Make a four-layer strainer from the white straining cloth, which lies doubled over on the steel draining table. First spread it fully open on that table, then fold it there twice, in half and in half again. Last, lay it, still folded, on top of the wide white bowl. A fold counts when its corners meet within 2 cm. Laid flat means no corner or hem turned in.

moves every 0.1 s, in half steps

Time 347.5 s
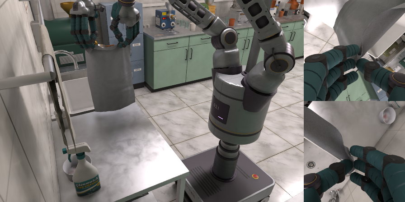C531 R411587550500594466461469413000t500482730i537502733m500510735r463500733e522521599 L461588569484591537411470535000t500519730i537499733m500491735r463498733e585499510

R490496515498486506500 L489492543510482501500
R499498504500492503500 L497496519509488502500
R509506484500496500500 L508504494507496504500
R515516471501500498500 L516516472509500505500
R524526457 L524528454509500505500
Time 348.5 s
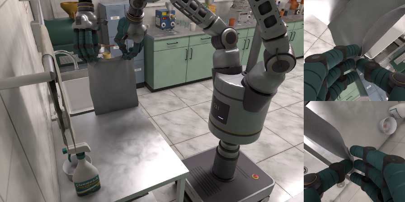C531 R419603533503594467466470411000t500482730i537502733m500510735r463500733e523519595 L468603555478586546410464525000t500519730i537499733m500491735r463498733e593494497

R535542435502500501500 L536544434498502499500
R536544434504500501500 L536546431e503504457
R539550428504502501500 L539552428
R539552425504500501500 L537552424
R539554425504500501500 L540554426
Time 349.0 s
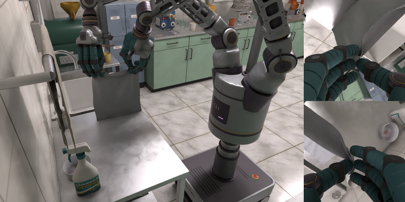C531 R427617514503596471466473410000t500482730i537502733m500510735r463500733e526516588 L476616536478586546410464525000t500519730i537499733m500491735r463498733e597493485

R537552426504500501500 L539556428
R538554429504500501500 L538556429
R538556432503500503500 L536556431
R535558432503500503500 L536558434
R534558434506500502500 L535560435
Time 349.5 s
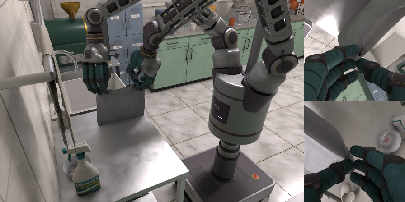C531 R436633496503597475465477409000t500482730i537502733m500510735r463500733e526518577 L485633518478586546410464525000t500519730i537499733m500491735r463498733e599495475

R535560435 L534562434
R535560435504500501500 L534564434
R532562438506500502500 L534564437
R534562437506500502500 L534564439
R531564440506500502500 L531564440
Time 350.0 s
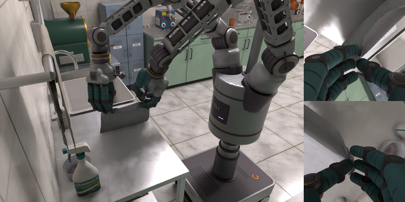C531 R444650479502598481466483408000t500482730i537502733m500510735r463500733e525525562 L493650501478586546410464526000t500519730i537499733m500491735r463498733e597500464

R530566444506500502500 L530566444e483536456
R527570444506500502500 L529570446
R527574447506500502500 L527572447
R529576448509500502500 L528576450
R526578451509500502500 L528580453
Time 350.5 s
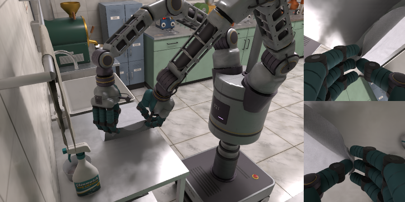C531 R451670465502599489466490407000t500482730i537502733m500510735r463500733e525536546 L500670487479586546410464526000t500519730i537499733m500491735r463498733e594510452

R526576451509500502500 L527576454
R523570459507500504500 L524568457
R520554462507500504500 L520554465
R516540469507498504500 L518542470
R515528473506498502500 L515530473
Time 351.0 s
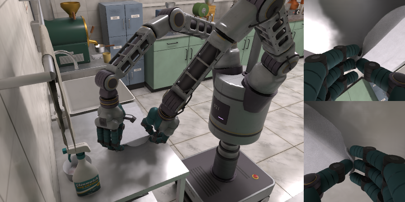C531 R456687454501600497466498406000t500482730i537502733m500510735r463500733e527552531 L505687476479586546410464525000t500519730i537499733m500491735r463498733e590520442

R514522478505500504500 L513522476
R510516482503500503500 L510516482
R509514487503500503500 L508514488
R505510494 L507510492
R507506495 L504506495
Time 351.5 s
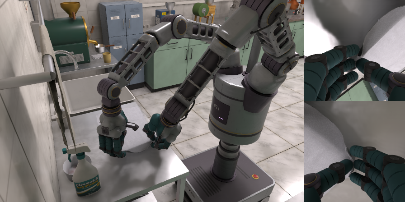C531 R458692450500600501466501406000t500482730i537502733m500510735r463500733e529558524 L507691472478586546410464525000t500519730i537499733m500491735r463498733e590524439

R503502500 L504502498
R503500500 L503500500498500499500
hold
hold
hold
hold
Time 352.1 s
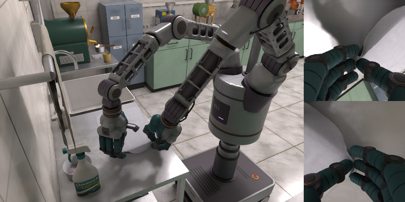C531 R458692449500600500466500406000t500482730i537502733m500510735r463500733e529559524 L507692471479587545410465526000t500519730i537499733m500491735r463498733e590524439

hold
R500496506 L499498504
hold
hold
L500496503
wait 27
R500508503
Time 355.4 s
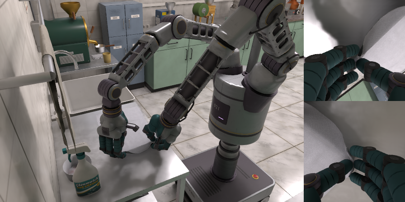C531 R458692449500600500466500406000t500482730i537502733m500510735r463500733e529559524 L507692471479587545410465526000t500519730i537499733m500491735r463498733e589524439

R502520504
R505526510
R505520515
R507514519
R507512517
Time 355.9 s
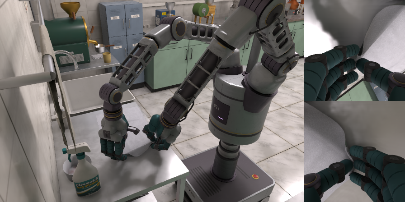C531 R458698452500600500466500406000t500482730i537502733m500510735r463500733e528560524 L507692471479587545410465526000t500519730i537499733m500491735r463498733e589524439

R507510514
R504510511
R503508508t500498500i500509502m500503499r500510502
R503506505t500485501i500518501m500517500r500524502
R502504504t500476502i500536502m500521500r500531502
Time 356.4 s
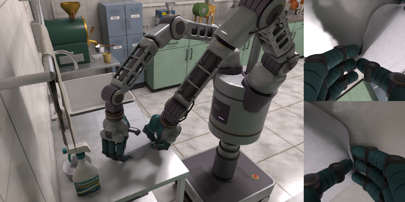C531 R459701453499600500466500406005t500479730i537509734m500512733r463508733e528560525 L507692471479587545410465526000t500519730i537499733m500491735r463498733e589524439

Rt500476502i500530501m500520500r500526501
R500502500t500479501m500527500r500527500
R501504498t500485501i500510500m500524500r500515500
R500504497t500489500i500504500m500520500r500508500
R500502494m500512500
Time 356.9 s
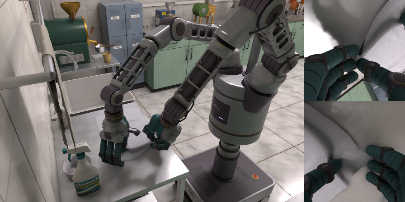C531 R459701452500600500466500406064t500453732i537539734m500546733r463542734e528561524 L507692471479587545410465526000t500519730i537499733m500491735r463498733e589524439

R500502494t500501500i500499500m500502501r500499500
R500502494t500509499i500497500m500494501r500497500
R498502496500500500500t500514498i500496499m500490500r500496499
R498502496
R500502497i500497500m500495500r500497500
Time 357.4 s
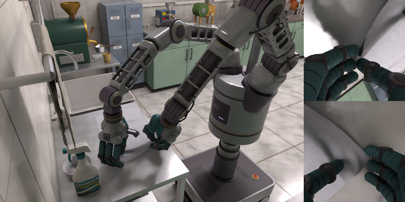C531 R458701450500600500466500406051t500462730i537535733m500541733r463538733e527564523 L507692471479587545410465526000t500519730i537499733m500491735r463498733e589524439

R500502497t500503500i500497500m500497501
R501502496t500500501i500498501m500499501
R500502494t500499501
R500502494t500498501m500501501
R498502496
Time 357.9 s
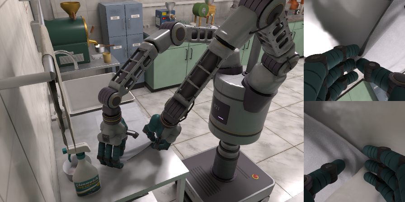C531 R457701448500600500466500406045t500463730i537532734m500537733r463536734e528566522 L507692472479587545410465526000t500519730i537499733m500491735r463498733e589524439

R498502496t500498501
R498502496
R500502494
R500502494m500502501
R500502494t500499500
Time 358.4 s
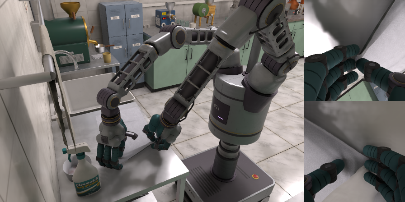C531 R457701446500600501466501406047t500462731i537532734m500536733r463536734e528570521 L507692471479587545410465526000t500519730i537499733m500491735r463498733e589524439

R498502496
hold
R502502501
R502494501
R500482503m500503501
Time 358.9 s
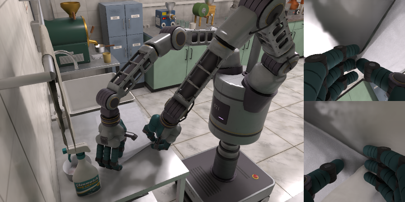C531 R456701445500600500466500406049t500460731i537532734m500537734r463536734e528571520 L507692471479587545410465526000t500519730i537499733m500491735r463498733e589524439

R500454503r500500501
R502430504t500497501i500508501r500503501
R502426507t500496500m500502500r500504500
R503442515501502498500i500507500r500504500
R499458541501508498500t500498500
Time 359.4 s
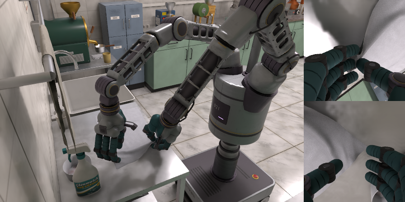C531 R456686447499600500465500406055t500457731i537540735m500540734r463540734e529560523 L507692472479587545410465526000t500519730i537499733m500491735r463498733e589524439

R493464566501514498500
R491466593498520499500
R492468607498522499500e491434553
R491474614501524498500
R492478613503524497500
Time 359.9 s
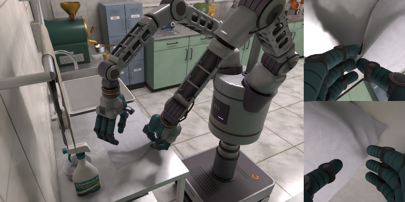C531 R454680471498600499448498415055t500457732i537540734m500540734r463541734e529540536 L507692472479587545410465526000t500519730i537499733m500491735r463498733e589524439

R491484611503524497500
R489490610503522497500
R489494607503522497500 L500496503497500500500
R492496601503520497500 L500496503494500498500
R493496600503520497500 L502496504490500496500
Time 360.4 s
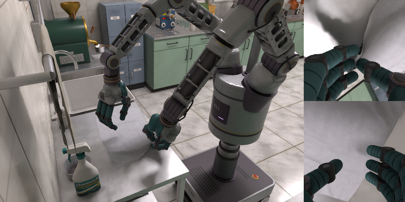C531 R451678499499600499432499427055t500457732i537540734m500540734r463541734e528528551 L506692472480588543410466526000t500519730i537499733m500491735r463498733e589524440

R493498600501520498500 L502496504487500494500
R491498598501520498500 L500496506482500493500
R491498598501520498500 L498494506479500490500
R491500598501522498500 L498496506475500489500
R493502600503522500500 L499496507472500486500e451480606
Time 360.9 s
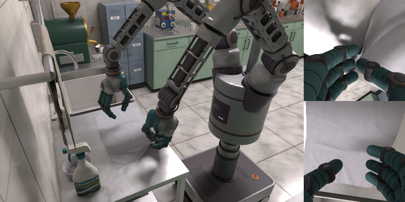C531 R448679525499600499419499442055t500457732i537540734m500540734r463541734e527522564 L506693472486595528408477531000t500519730i537499733m500491735r463498733e582518456

R494502598503520500500 L499496507471500485500
R493502597501520498500 L499496507468500485500e445490630
R492506594501520498500 L499498507466500484500
R494508590503518500500 L496496507466500484500
R498506557503512500500 L497496503475500489500
